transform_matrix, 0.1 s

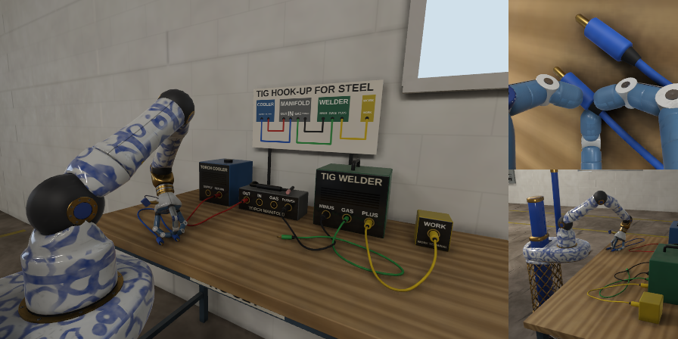R 415 68 866, -32 -47 -82, 46 68 -57, 13, tips 0 -18 130, 9 4 132, -14 5 132. Base. Camera -220 -471 1216, 92 37 -15, 38 -93 2
matrix: -0.826 0.464 -0.320 0.415 0.563 0.681 -0.468 0.068 0.000 -0.567 -0.824 0.866; gripper: 0.013; thumb: 0.000 -0.018 0.130; index: 0.009 0.004 0.132; middle: -0.014 0.005 0.132
base: 0.000 0.000 0.000

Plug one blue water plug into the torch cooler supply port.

matrix: -0.826 0.461 -0.325 0.416 0.564 0.681 -0.467 0.068 0.006 -0.569 -0.822 0.875; gripper: 0.000; thumb: 0.000 -0.017 0.131; index: 0.004 0.002 0.129; middle: -0.009 0.005 0.130
